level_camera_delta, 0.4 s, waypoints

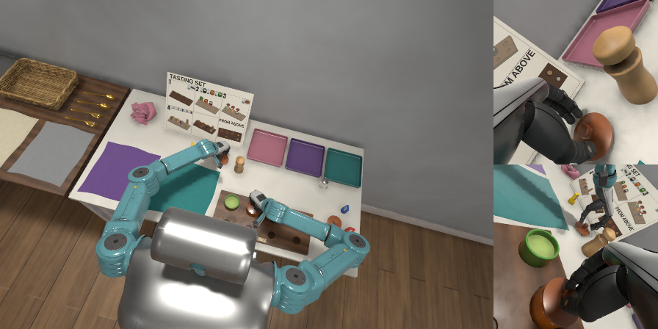R 147 1146 388, 0 100 0, -42 0 91, 11, tips 15 34 124, 21 59 125, 3 59 125. L -9 1191 651, 0 100 0, -57 0 -82, 39, tips 15 -21 124, 21 -74 125, 4 -75 125. Base. Camera 2051, 9 89 46, 100 -10 0

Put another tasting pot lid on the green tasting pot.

R499502500500500500489t501514496i499490496m501495498 L500506500500500500497t500498500i500502500m500504500
